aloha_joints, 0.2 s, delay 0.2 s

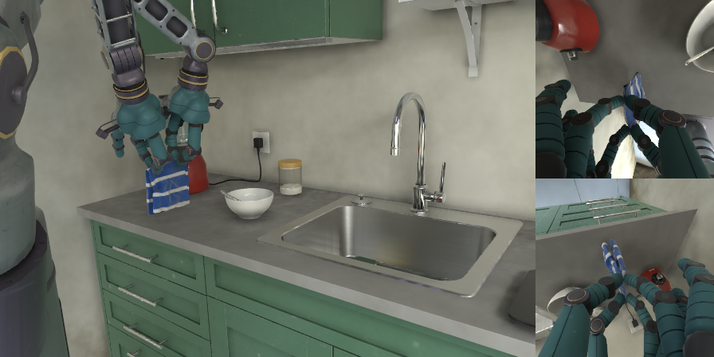R joints -47 56 -6 92 -35 18 -11, 677 399 1094, 39 33 -86, 4 93 37, 0, tips 0 -17 233, 37 124 232, 0 10 236, -37 124 232. L joints -2 43 -7 83 -44 60 104, 774 396 1095, 0 38 -93, -14 -92 -37, 0, tips 0 15 232, 37 -124 233, 0 -13 235, -37 -125 232. Torso joints 198. Camera -82 -665 1332, 75 62 -23, 63 -78 -4
[-0.032, 0.754, -0.128, 1.450, -0.775, 1.041, 1.807, 0.00, 0.000, 0.015, 0.232, 0.037, -0.124, 0.233, 0.000, -0.013, 0.235, -0.037, -0.125, 0.232, -0.822, 0.974, -0.110, 1.608, -0.606, 0.310, -0.196, 0.00, 0.000, -0.017, 0.233, 0.037, 0.124, 0.232, 0.000, 0.010, 0.236, -0.037, 0.124, 0.232, 0.198]

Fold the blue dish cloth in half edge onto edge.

[0.109, 0.718, -0.002, 1.417, -0.577, 1.022, 1.629, 0.00, 0.000, -0.007, 0.221, 0.037, -0.124, 0.233, 0.000, 0.023, 0.217, -0.037, -0.124, 0.232, -0.883, 1.022, -0.133, 1.494, -0.617, 0.589, -0.238, 0.00, 0.000, 0.008, 0.221, 0.037, 0.123, 0.233, 0.000, -0.029, 0.215, -0.037, 0.123, 0.232, 0.197]
